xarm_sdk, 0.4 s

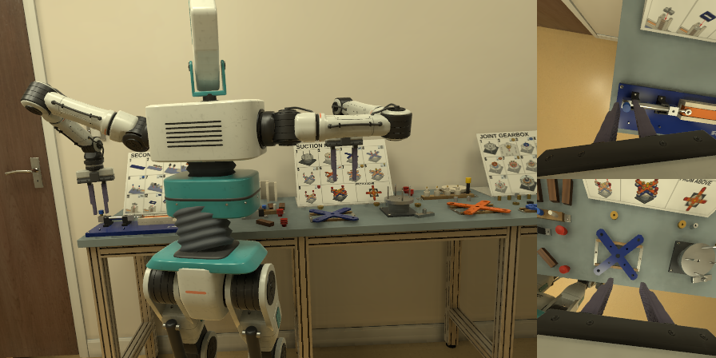R 369 -384 168, 0 0 -100, 23 -97 0, 60. L 203 546 76, 0 0 -100, 51 -86 1, 30. Base. Camera -1052 -458 434, 95 24 -18, 24 -97 -5
right.set_servo_cartesian([368.9, -383.8, 167.9, 180.0, 0.1, 13.1])
right.set_gripper_position(400)
left.set_servo_cartesian([203.4, 546.0, 75.9, 179.7, 0.0, 30.5])
left.set_gripper_position(200)
base.move(0.0, 0.0, 0.0)

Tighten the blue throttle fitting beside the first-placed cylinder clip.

left.set_servo_cartesian([203.2, 546.1, 76.1, 179.7, 0.0, 37.0])
left.set_gripper_position(192)
base.move(0.0, 0.1, 0.0)
